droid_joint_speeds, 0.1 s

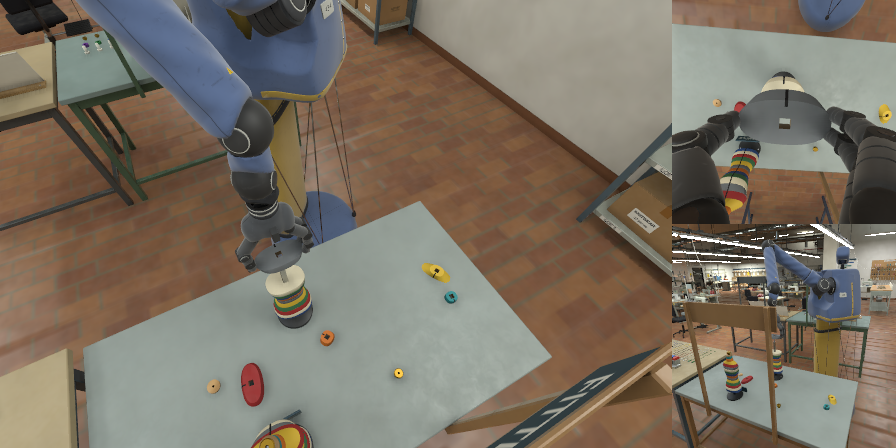R joints 24 133 -68 128 -40 12 56, 227 -755 387, 0 0 -100, 73 69 0, 111, tips 0 -68 177, 15 65 178, -15 65 178. Torso joints 895. Base. Camera 477 -1096 1076, -16 55 -82, 96 27 -1

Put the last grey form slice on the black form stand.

[0.00, -0.03, -0.03, -0.02, 0.01, -0.03, -0.01, 0.37, 0.000, 0.000, 0.000, 0.000, 0.000, 0.000, 0.000, 0.000, 0.000, -0.001, 0.000, 0.000, 0.00]
